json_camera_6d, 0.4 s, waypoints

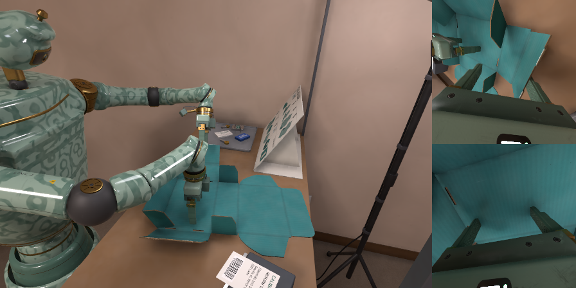R -65 204 782, 0 88 47, 10 -47 88, 108. L -50 13 946, -4 100 -5, 7 5 100, 90. Base. Camera 565, 0 -88 -47
{"right": {"position": [-0.065, 0.204, 0.782], "rotation": [-0.995, -0.047, 0.084, 0.096, -0.470, 0.877], "gripper": 0.108}, "left": {"position": [-0.050, 0.013, 0.946], "rotation": [-0.997, -0.033, 0.074, 0.072, 0.049, 0.996], "gripper": 0.090}, "base": [0.000, 0.000, 0.000]}

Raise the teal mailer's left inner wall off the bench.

{"right": {"position": [-0.064, 0.217, 0.790], "rotation": [-0.996, -0.048, 0.077, 0.090, -0.471, 0.877], "gripper": 0.108}, "left": {"position": [-0.052, 0.003, 0.875], "rotation": [-0.996, -0.043, 0.081, 0.078, 0.074, 0.994], "gripper": 0.058}, "base": [0.000, 0.000, 0.000]}
